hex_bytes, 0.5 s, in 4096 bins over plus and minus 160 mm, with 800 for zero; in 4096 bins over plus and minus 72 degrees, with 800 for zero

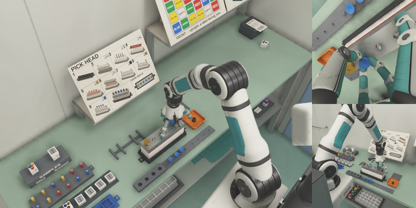R 76 1290 927, 0 100 0, -67 0 75, 9, tips 0 -12 144, 89 -29 145, 9 9 144, -9 9 145, -89 -29 145. Camera 1409, 0 78 63, 100 0 0

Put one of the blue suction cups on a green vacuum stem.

801800779800800800E548006FD89D8008008008848B987A7768B987B800800800
